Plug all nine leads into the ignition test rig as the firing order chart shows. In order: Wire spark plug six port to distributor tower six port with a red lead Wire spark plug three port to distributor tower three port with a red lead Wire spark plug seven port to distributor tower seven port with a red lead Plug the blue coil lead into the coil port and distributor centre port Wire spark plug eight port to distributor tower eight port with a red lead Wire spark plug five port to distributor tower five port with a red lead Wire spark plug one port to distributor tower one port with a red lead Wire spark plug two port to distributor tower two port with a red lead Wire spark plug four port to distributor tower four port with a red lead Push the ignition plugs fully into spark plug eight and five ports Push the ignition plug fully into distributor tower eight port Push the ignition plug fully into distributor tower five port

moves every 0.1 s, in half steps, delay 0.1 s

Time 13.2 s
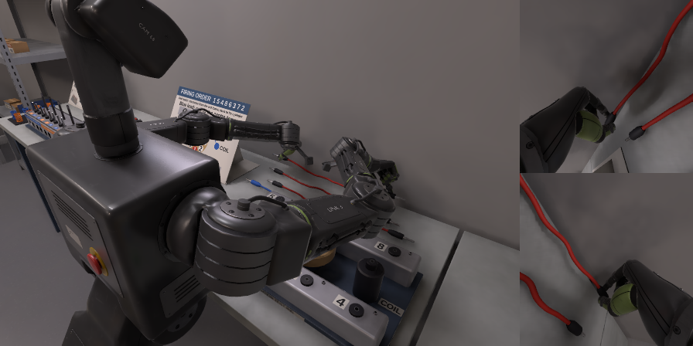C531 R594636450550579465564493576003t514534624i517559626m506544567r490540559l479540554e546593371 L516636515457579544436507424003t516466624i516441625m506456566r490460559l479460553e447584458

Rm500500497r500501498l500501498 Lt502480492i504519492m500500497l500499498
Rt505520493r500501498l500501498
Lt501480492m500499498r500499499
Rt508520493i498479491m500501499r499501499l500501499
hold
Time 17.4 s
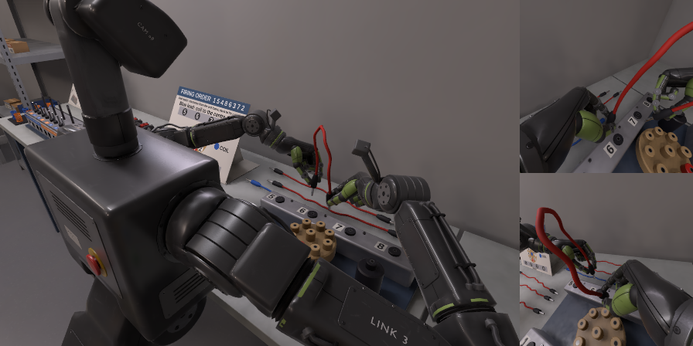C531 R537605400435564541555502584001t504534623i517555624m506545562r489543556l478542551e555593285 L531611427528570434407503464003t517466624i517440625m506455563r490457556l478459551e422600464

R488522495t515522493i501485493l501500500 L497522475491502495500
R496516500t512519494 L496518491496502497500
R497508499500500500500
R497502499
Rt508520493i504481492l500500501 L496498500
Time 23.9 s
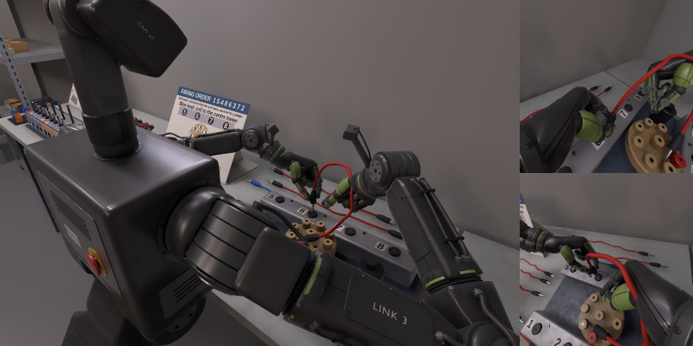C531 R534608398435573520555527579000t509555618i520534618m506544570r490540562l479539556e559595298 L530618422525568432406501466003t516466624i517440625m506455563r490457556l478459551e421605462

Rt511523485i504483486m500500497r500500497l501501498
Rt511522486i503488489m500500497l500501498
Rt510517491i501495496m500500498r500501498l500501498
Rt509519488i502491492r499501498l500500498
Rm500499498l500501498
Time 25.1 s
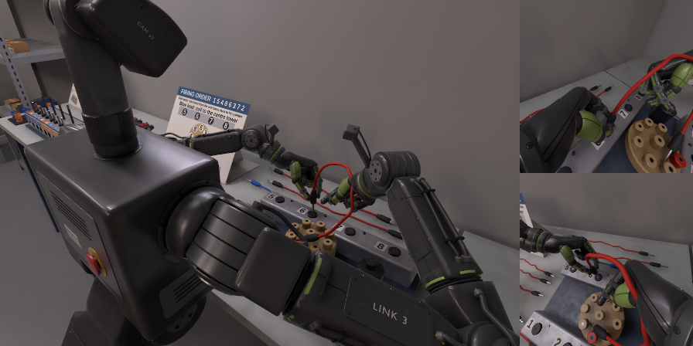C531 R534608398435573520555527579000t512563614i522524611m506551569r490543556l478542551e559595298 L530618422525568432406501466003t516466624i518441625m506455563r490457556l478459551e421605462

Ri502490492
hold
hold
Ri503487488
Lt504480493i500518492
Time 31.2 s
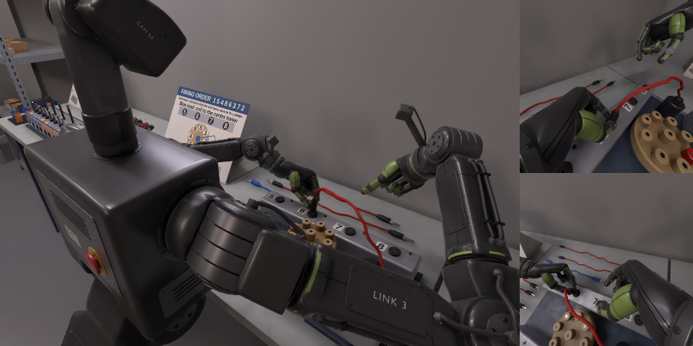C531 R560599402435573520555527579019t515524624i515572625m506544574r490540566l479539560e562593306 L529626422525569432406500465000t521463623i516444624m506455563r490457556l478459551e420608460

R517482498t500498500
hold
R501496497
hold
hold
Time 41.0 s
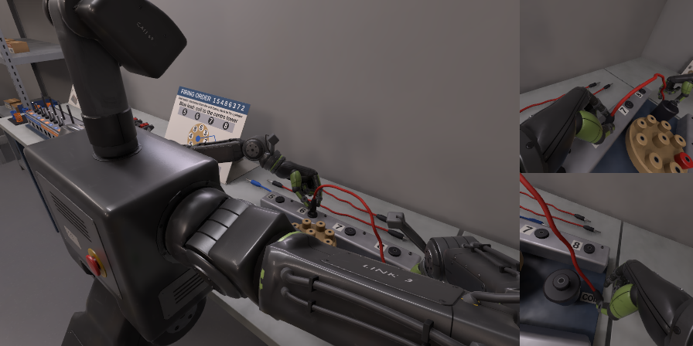C531 R570636356470595513576516563017t515524625i515569625m506543574r490540566l479539559e546550271 L531624420526565429406501466003t515467623i516442625m507455563r490457556l478458551e421609459

R489526501
R491520500
R492510502
R495504503
hold
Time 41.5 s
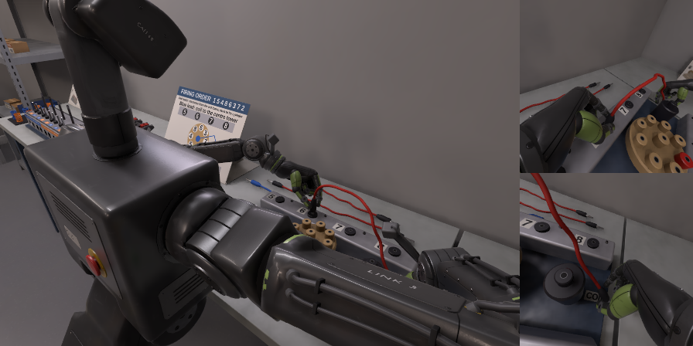C531 R569641357470594513576516563017t515524625i515569625m506543574r490540566l479539559e547554271 L531624420526565429406501466003t515467623i516442625m507455563r490457556l478458551e421609459

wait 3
R496496500t500507500i500495500
R494496501
R495496503i500495500
R495496503t500505500i500495500
R496496502t500505500i500495500
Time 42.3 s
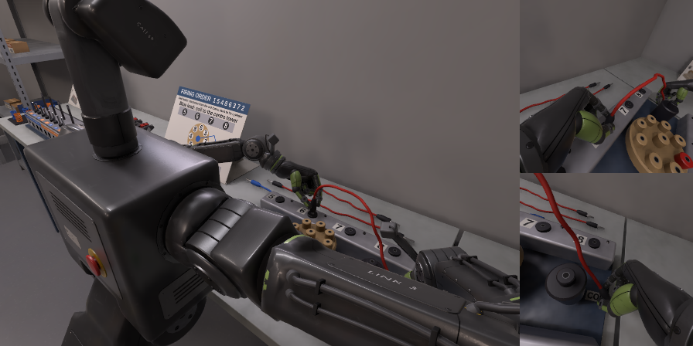C531 R568641357470595513576516563008t515531625i515565626m506543574r490540566l479539559e547554271 L531624420526565429406501466003t515467623i516442625m507455563r490457556l478458551e421609459

Rt500505500i500494500
Rt500501499i500498499
Rt502517493i503482493m500500498r500500499l500500499
R497496499t504533484i506468483m500500497r500500497l500500497
R496492502t506543475i509460475m500500497
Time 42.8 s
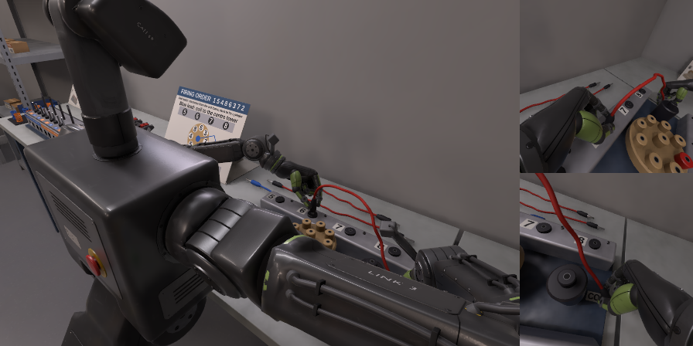C531 R568641357470595513576516563003t515534624i516560625m506544574r490540566l479539559e547554271 L531624420526565429406501466003t515467623i516442625m507455563r490457556l478458551e421609459

R497486504t506541477m500500497r500500497
R496474504t506537480i507464478m500500497r500500497l501501498
R494462505t506529486i506469484m500500497l501501498
R493462508t506521491i504476489m500500497r500500497l501501498
R494470505t506517494i503481493m500500497r500500497l500500498
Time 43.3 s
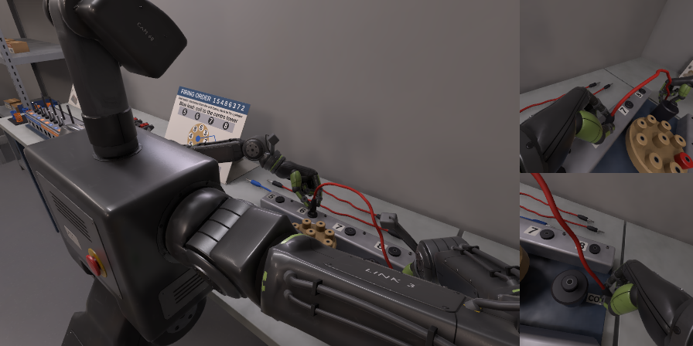C531 R568636358470595513576516562000t513537623i516559625m507544569r490540561l479540555e546552271 L531624420526565429406501466003t515467623i516442625m507455563r490457556l478458551e421609459

R495484503m500500497l500500498
Rm500500497r500501497l500500498
hold
Rt503519493m500501498l500501498
R498496501
R500486500503498501500m500501498r499502499
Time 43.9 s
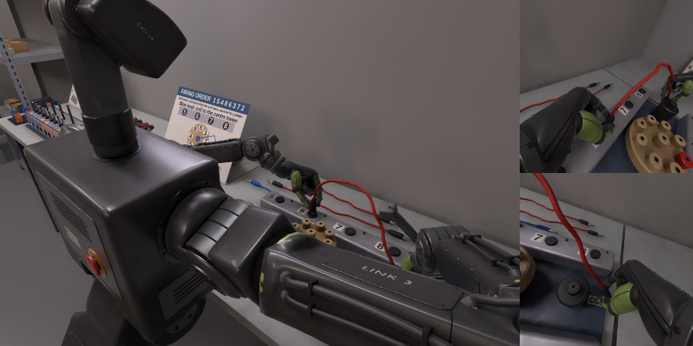C531 R567632359470595513576516563001t515536624i517559625m507544564r491541557l479541552e545550270 L531624420526565429406501466003t515467623i516442625m507455563r490457556l478458551e421609459

R502474499506498504500
R505458497507496505500
R505444497510494506500
R502436504513494509500
R495434512515492513500
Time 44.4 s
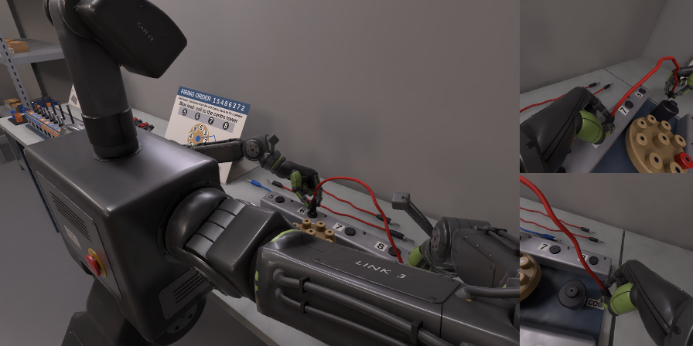C531 R569622359465592518573515566001t515536624i517559625m507545562r490543556l478541551e541545268 L531624420526565429406501466003t515466623i516442625m507455563r490457556l478458551e421609459

R484436521516490514500
R475438530516490514500
R467446536516492514500
R460456545518492514500t504519493
R453474550517490512500
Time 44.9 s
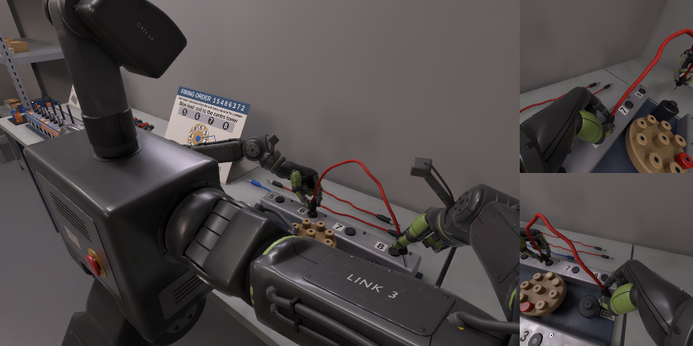C531 R564607366453584527567513573001t515536624i517559625m507545562r490543556l478541551e541549266 L531624420526565429406501466003t515467623i516442625m507455563r490457556l478458551e421609459

R451488553515492513500
R449494554515492513500
R446496553515492513500
R447500551513494509500
R451504546511496508500
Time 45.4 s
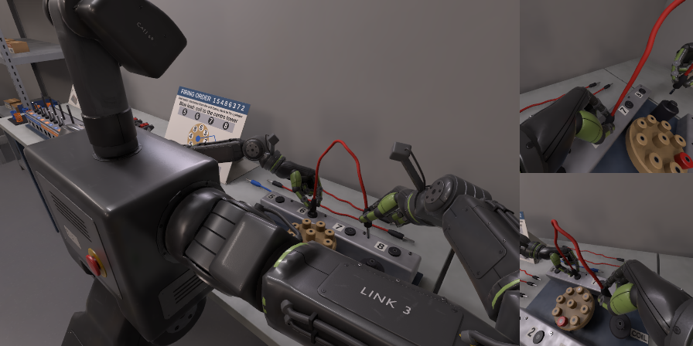C531 R549603382440572535558509581001t515536624i517559625m507545562r490543556l478541551e549562272 L531624420526565429406501466003t515467623i516442625m507455563r490457556l478458551e421609459

R453508545510496506500
R455510544507496505500
R459510543507496505500t505518493i502481492
R464512540506498504500
R469516531504498503500
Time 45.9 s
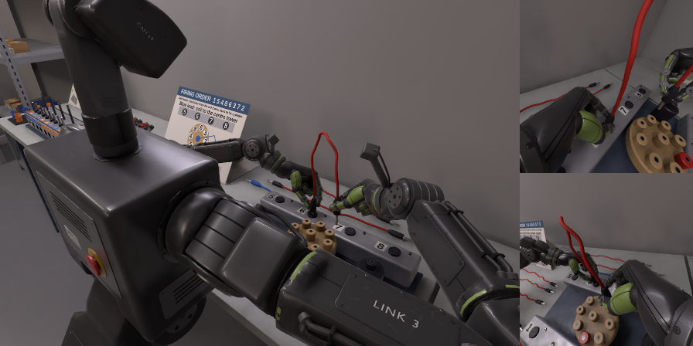C531 R537606395435566538555506584000t517540622i517554623m507545562r490543556l478541551e555579281 L531624420526565429406501466003t515467623i516442625m507455563r490457556l478458551e421609459

R473516522t499515494i502486494
R482514513t500519491i504482491
R489510505t496496503i499504503m499499512r500498510l501498509
R494504501t497498503i499503503
R496500500t498499502i500501502
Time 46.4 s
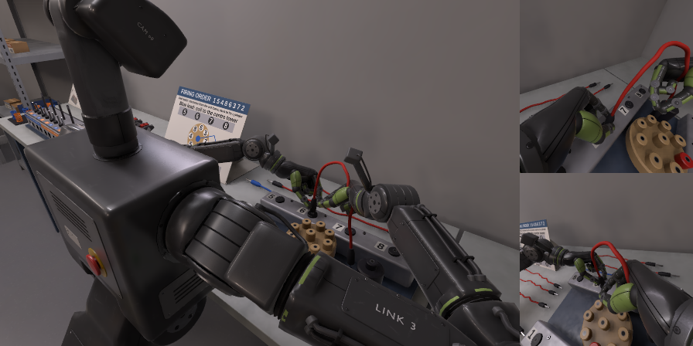C531 R533610399434565538554506584000t517542622i517552624m507544564r490542558l479541552e556584284 L531624420526565429406501466003t515467623i516442625m507455563r490457556l478458551e421609459

Rt499504501i500496500m500500503l500500502
Rt500506500i501494499
Ri501494499
Rt501508498i501494498
Rt503524490i504477490m500500498r500500498l500500498
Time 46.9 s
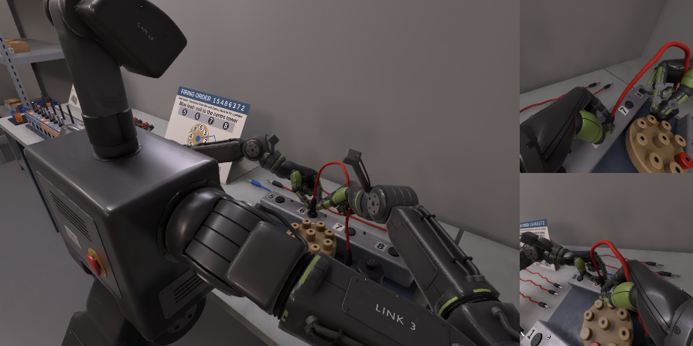C531 R532610399434565538554506584000t515541626i516553626m506544574r490541566l479539559e556585284 L531624420526565429406501466003t515467623i516442625m507455563r490457556l478458551e421609459

Rt506539478i508463478m500500497r500500497l500500497
Rt507548471i510457469m500500497l501500497
Rm500500497r500500497l501501497
Rt510545472m500500497r500500497
Rt513535478i506475479m500500497l500500498
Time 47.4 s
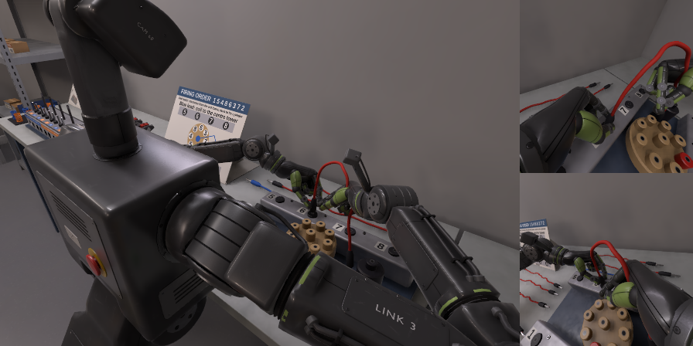C531 R532610399434565538554506584000t508555620i520533617m506545570r490540562l479540556e556584284 L531624420526565429406501466003t515467623i516442625m507455563r490457556l478458551e421609459

Rt513532480i505482485m500500497r500501497l500500498
Rt512530481i502489490m500500498l500500498
Ri503487489m500500498r500501497l500501498
Ri503486488r500501497l500501498
Rt512528482m501499499
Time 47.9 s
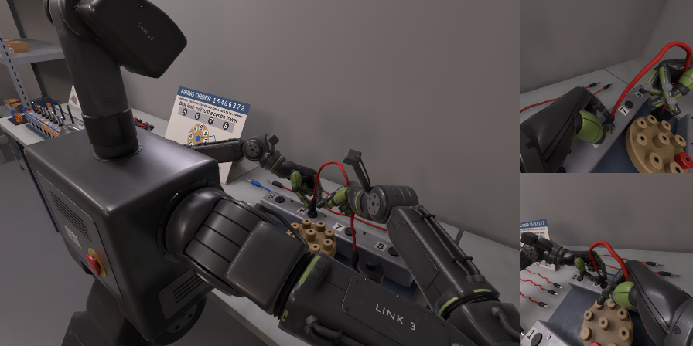C531 R532610399434565538554506584000t508560618i521527614m506550569r490541558l478541553e556584284 L531624420526565429406501466003t515467623i516442625m507455563r490457556l478458551e421609459

Ri504485486r500501499l500501499
Rr500501499
hold
Ri503487489
Ri503488489
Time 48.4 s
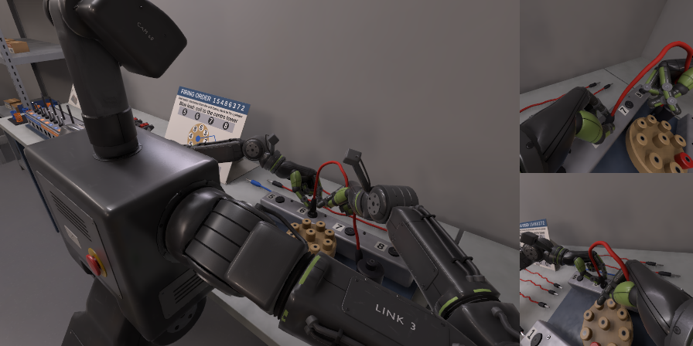C531 R532610399434565538554506584000t508561618i522525612m506551569r490543556l478542551e556584284 L531624420526565429406501466003t515467623i516442625m507455563r490457556l478458551e421609459

Rt511526483
Ri503486487
Ri503488489
hold
hold
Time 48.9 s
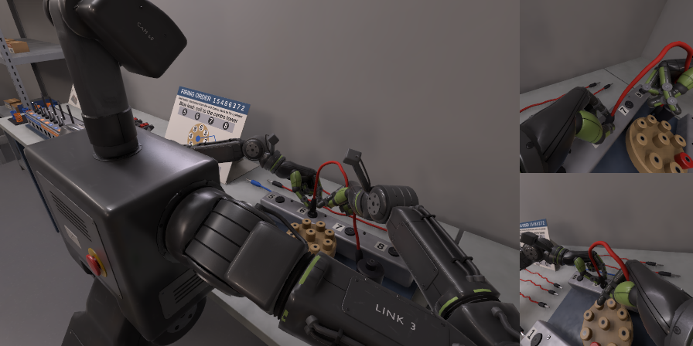C531 R532610399434565538554506584000t509562617i522525612m506552569r490543556l478542551e556584284 L531624420526565429406501466003t515467623i516442625m507455563r490457556l478458551e421609459

hold
Rm500497499
hold
hold
hold
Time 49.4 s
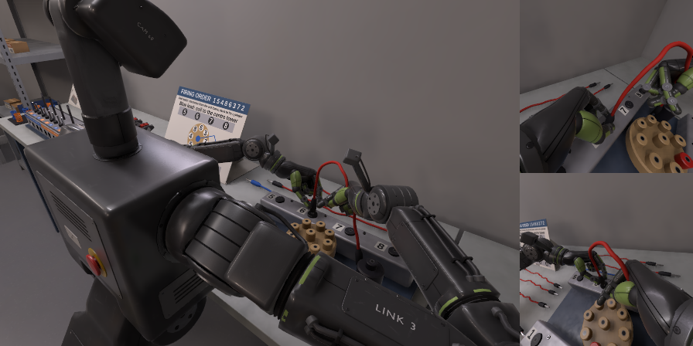C531 R532610399434565538554506584000t510562617i522525612m506552569r490543556l478542551e556584284 L531624420526565429406501466003t515467623i516442625m507455563r490457556l478458551e421609459

hold
hold
hold
hold
hold
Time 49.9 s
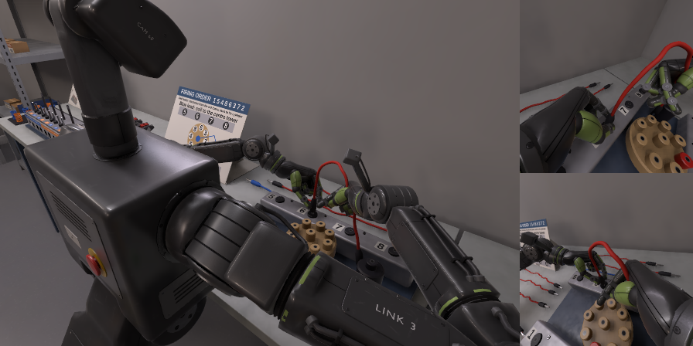C531 R532610399434565538554506584000t510562617i522525612m506552569r490543556l478542551e556584284 L531624420526565429406501466003t515467623i516442625m507455563r490457556l478458551e421609459

hold
hold
hold
hold
hold
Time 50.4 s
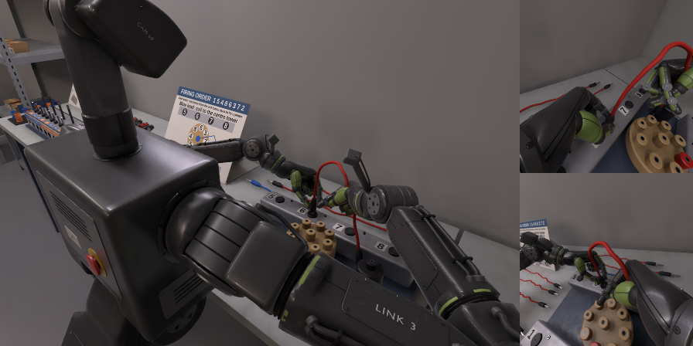C531 R532610399434565538554506584000t510562617i522525612m506552569r490543556l478542551e556584284 L531624420526565429406501466003t515467623i516442625m507455563r490457556l478458551e421609459

hold
Ri503489490
hold
hold
hold
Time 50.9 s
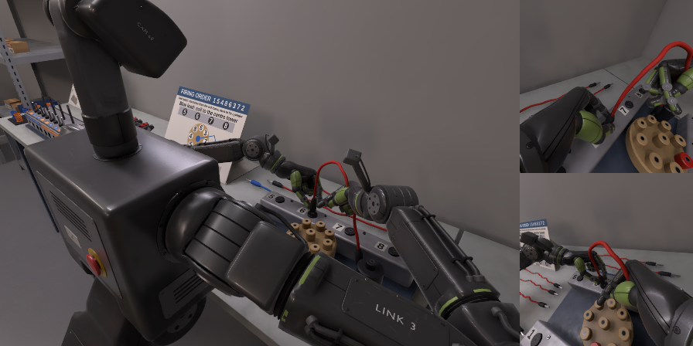C531 R532610399434565538554506584000t510562617i522525612m506552569r490543556l478542551e556584284 L531624420526565429406501466003t515467623i516442625m507455563r490457556l478458551e421609459

hold
hold
hold
hold
hold
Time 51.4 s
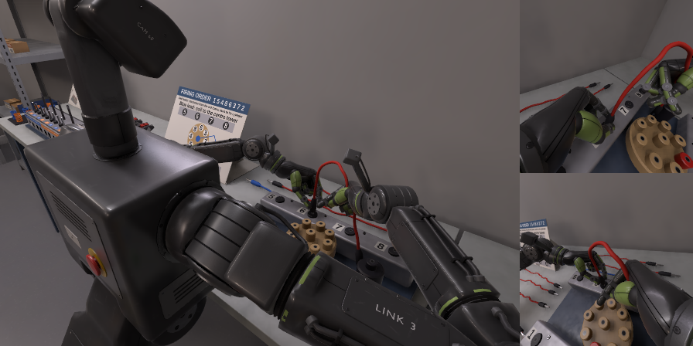C531 R532610399434565538554506584000t510562617i522525612m506552569r490543556l478542551e556584284 L531624420526565429406501466003t515467623i516442625m507455563r490457556l478458551e421609459

hold
hold
hold
hold
hold
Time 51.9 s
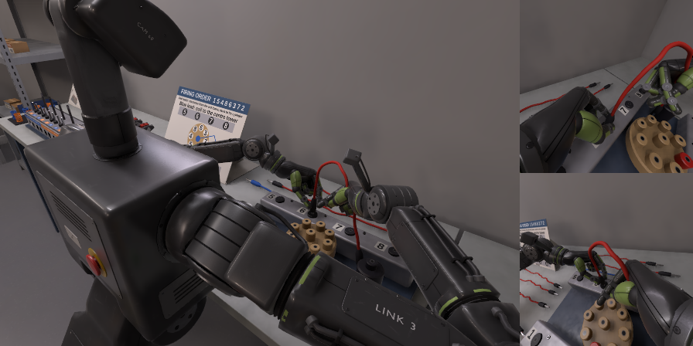C531 R532610399434565538554506584000t510562617i522525612m506552569r490543556l478542551e556584284 L531624420526565429406501466003t515467623i516442625m507455563r490457556l478458551e421609459

hold
R501496502t508522486i502492493m500498500
R504496503t506502498i498511506m500496503r500500503l501498502
R511496504t501475506i494536513m500493504r500498508l501498506
R515496504t504463507i494545512m500495504r500498506l501498507
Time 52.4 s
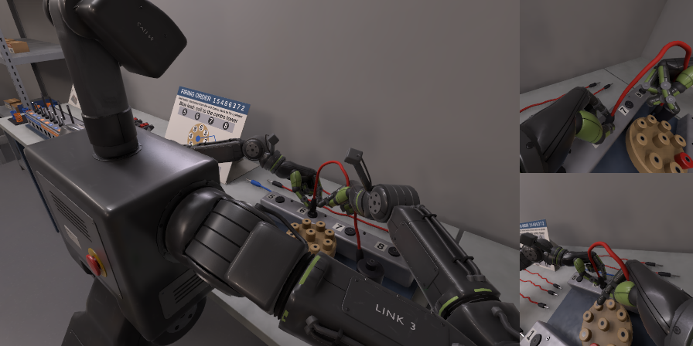C531 R533610400434565538554506584000t509562617i521527613m506551569r490543556l478542551e557585285 L531624420526565429406501466003t515467623i516442625m507455563r490457556l478458551e421609459

R518494505t503463507m500497502l500499506
R520494504502500499500t506463503i497527505m500497502r500500502l500499504
R522494500t505483501r500500502
R526496494t503496500m500499500
R530498485t501504500m500499500r500500502l501500500
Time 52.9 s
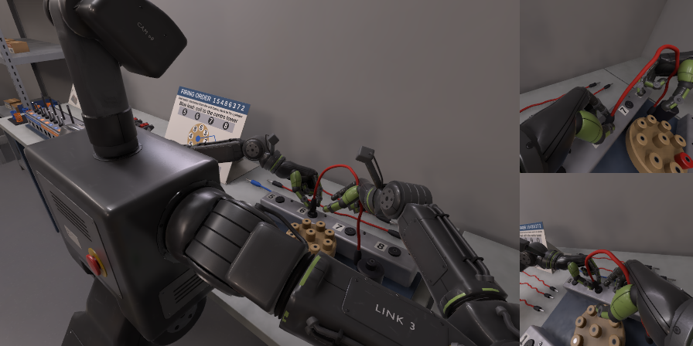C531 R539609400434564538554505584026t514517624i515572625m506544575r490541564l478539560e557585285 L531624420526565429406501466003t515467623i516442625m507455563r490457556l478458551e421609459

R532498480t500505500
R535498476
R538498472
R537498471m500501500
R537496471
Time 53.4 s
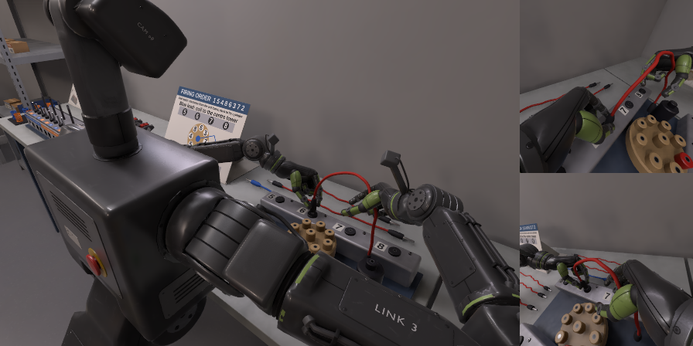C531 R549609395434564538554505584022t515521624i515572625m506543575r490541566l479539560e555580281 L531624420526565429406501466003t515467623i516442625m507455563r490457556l478458551e421609459

R538498468497500499500
R539502465496502497500
R539500461492504493500
R538498455488506488500
R538500450484508486500
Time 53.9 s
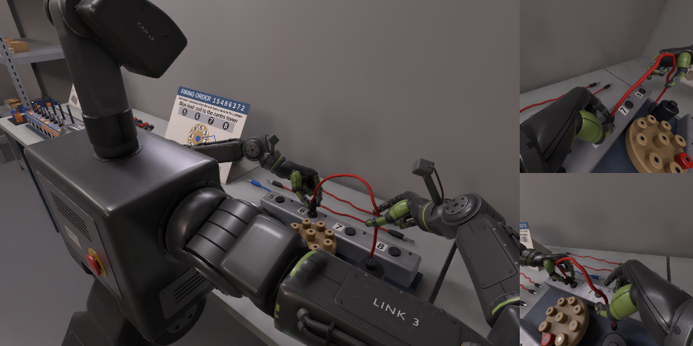C531 R561610386436567537555506583022t515521624i515573625m506544574r490541566l479539560e553571276 L531624420526565429406501466003t515467623i516442625m507455563r490457556l478458551e421609459

R540504449480510483500
R539504447480510481500
R536504447480510481500
R526508449479510484500
R516516452478510482500
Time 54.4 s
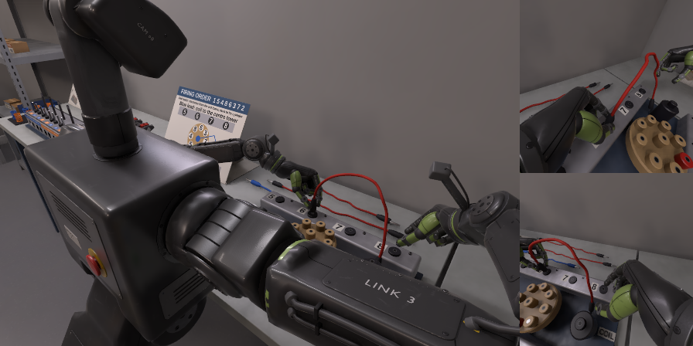C531 R573611371451582530564511576022t515521624i515573625m506544574r490541566l479539560e548556271 L531624420526565429406501466003t515466623i516442625m507455563r490457556l478458551e421609459

R510524453480510481500
R504528454480510481500
R501528457480510481500
R498526461480510483500
R499518471485506487500
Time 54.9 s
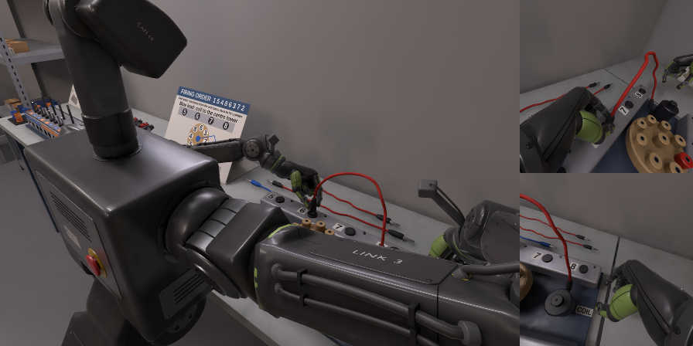C531 R577620357470594515574513566022t515521624i515573625m506544574r490541566l479539560e541537273 L531624420526565429406501466003t515466623i516442625m507455563r490457556l478458551e421609459

R500512482489504492500
hold
hold
hold
R497498499
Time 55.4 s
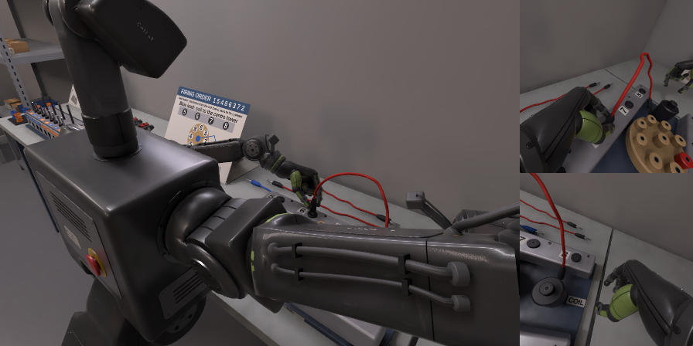C531 R577622353475596509576514563022t515521624i515573625m506544574r490541566l479539560e541534275 L531624420526565429406501466003t515467623i516442625m507455563r490457556l478458551e421609459

hold
hold
L497492499
L497486499
L497476499e504486507
L499466498499500498500t508459477e504482509
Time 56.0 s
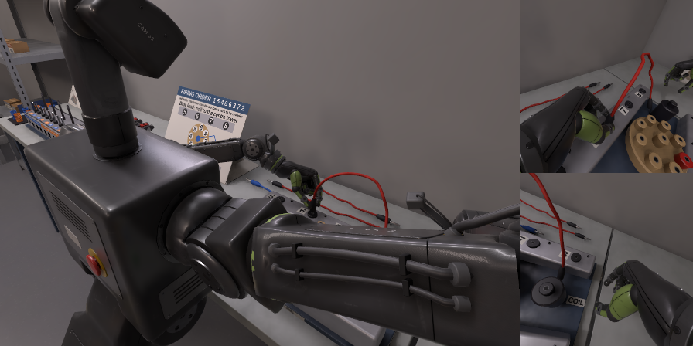C531 R577623353475596509576514563022t515521624i515573625m506544574r490541566l479539560e541534274 L531624420526565429406500466003t514466623i516442625m507455563r490457556l478458551e421609459

R497490499503500501500 L497456499
R500482500504498503500 L495460498
R508472503506494508500 L495460498
R513462505511492513500 L496456496
R514452506513490513500 L493454495
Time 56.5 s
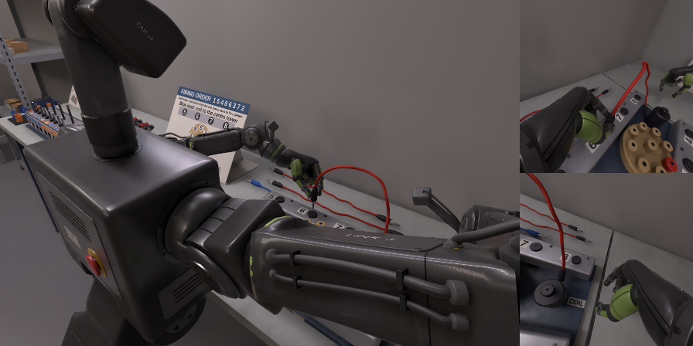C531 R579618354470595512574515566022t515521624i515573625m506544574r490541566l479539560e540539270 L531613420527565429406501466003t515466623i516442625m507455563r490457556l478458551e423603462

R514448506514490515500 L491452495
R515448508515490517500 L492452497
R516450510514488515500 L493450495
R515450508514488515500 L495450494
R514450506514490515500 L496450497
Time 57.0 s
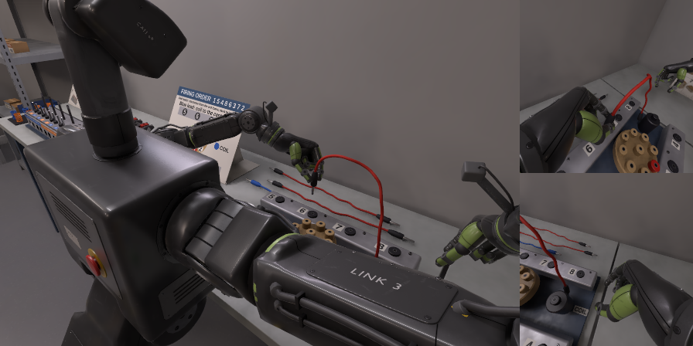C531 R583606356457588520566515574022t515521624i515573625m506544574r490541566l479539560e543549268 L529601419527565429406501466003t515466623i516442625m507455563r490457556l478458551e424598464

R515448508516490514500 L495450498
R515450508514490515500 L492454497
R510460506512492514500 L494460496
R506472504509494509500 L496470497
R503482501504496504500 L496482497
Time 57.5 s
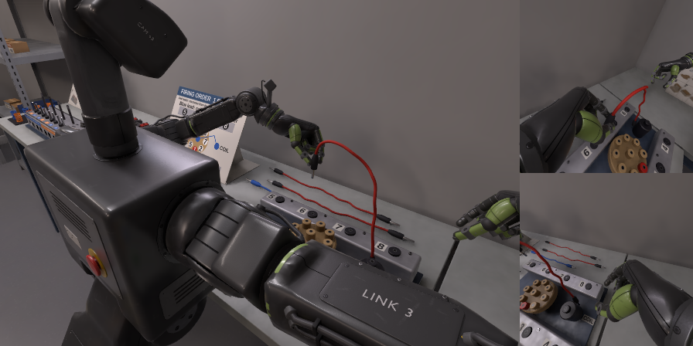C531 R587592358442577527556513582022t515521624i515573625m506544574r490541566l479539560e549562272 L529588418527565429406501466003t515466623i516442625m507455563r490457556l478458551e427591465

L495492498
R496496500
R496496500
hold
hold
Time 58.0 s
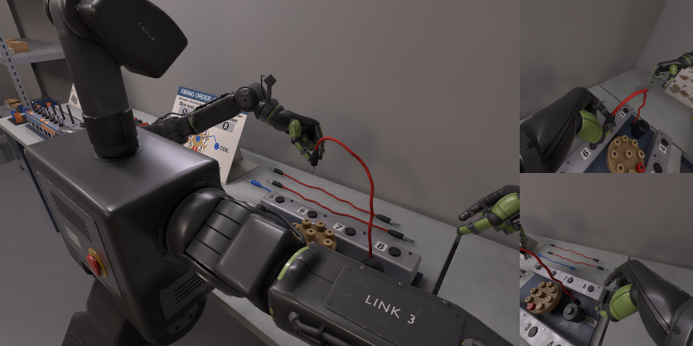C531 R587591358441576527555513583022t515521624i515573625m506544574r490541566l479539560e550563273 L529587418526565429406501466003t515466623i516442625m507455563r490457556l478458551e427591466

hold
hold
hold
hold
hold
R494498501503500501500 L497490499
